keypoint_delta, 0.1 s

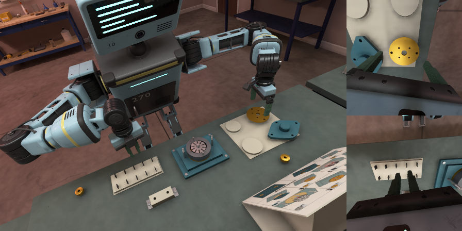R -246 568 445, 0 100 0, 85 0 52, 19. L 297 598 661, 0 100 0, -17 0 99, 110. Base. Camera 676, -11 67 74, 99 16 0

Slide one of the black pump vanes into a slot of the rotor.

R506536502502500506498500494
